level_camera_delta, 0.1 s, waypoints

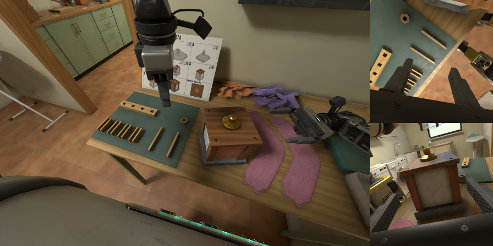R 326 332 253, -100 1 -4, -4 0 100, 110. L -47 203 258, 0 100 0, 5 0 -100, 59. Base. Head 14 52. Camera 474, 0 79 62, 100 0 0

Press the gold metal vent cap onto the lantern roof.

R500501501 L499501499499500500500 B500500500 E498499
